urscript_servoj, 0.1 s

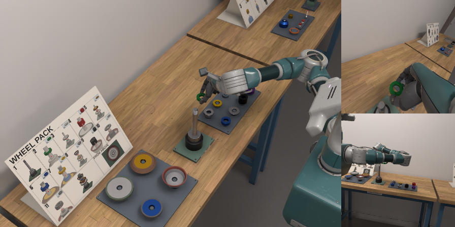R joints 84 56 -75 121 -133 100 -56, 558 -200 231, 37 23 -90, 52 -85 0, 21, tips 15 21 124, 15 71 125, 6 45 63, -10 42 56, -22 42 51. Torso joints 747. Base. Camera 32 709 1244, 41 -55 -73, -81 -58 -2
servoj([1.4712, 0.9747, -1.3157, 2.1146, -2.3127, 1.7418, -0.9704])
rq_move(199)
set_thumb([0.015, 0.021, 0.124])
set_index([0.015, 0.071, 0.125])
set_middle([0.006, 0.045, 0.063])
set_ring([-0.010, 0.042, 0.056])
set_little([-0.022, 0.042, 0.051])
set_torso([0.747])
set_base([0.000, 0.000, 0.0000])

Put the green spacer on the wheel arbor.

servoj([1.4920, 0.8745, -1.3123, 2.1187, -2.2980, 1.8277, -0.9081])
rq_move(240)
set_thumb([0.016, 0.036, 0.121])
set_index([0.017, 0.057, 0.122])
set_ring([-0.011, 0.042, 0.056])
set_base([0.000, 0.000, 0.0001])
